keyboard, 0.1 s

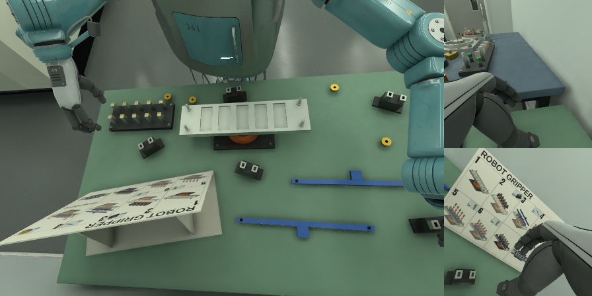R -368 433 280, 0 100 -1, -2 -1 -100, 63, tips 15 8 125, 21 86 125, 4 86 125. L 457 586 -11, 12 79 -60, -98 1 -19, 63, tips 15 -8 125, 21 -85 126, 4 -86 125. Base. Camera 678, -12 92 36, 99 13 0

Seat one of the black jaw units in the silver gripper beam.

L> f2 w14 i4 e1 j1
